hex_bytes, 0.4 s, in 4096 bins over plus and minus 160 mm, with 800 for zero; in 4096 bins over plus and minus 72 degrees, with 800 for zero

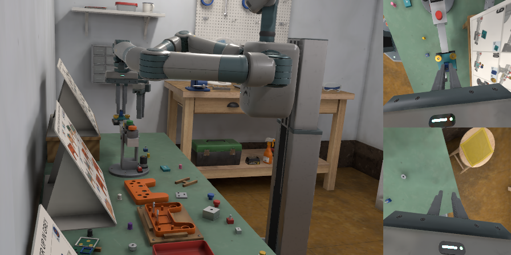R -231 404 1959, 0 100 0, 16 0 99, 29. L -279 330 1674, 0 100 0, -96 0 -28, 12. Base. Camera 503, 1 22 97, 100 -6 0

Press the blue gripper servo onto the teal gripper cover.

7F47F87FF800800800C658057FA87B800800800FFF800800800
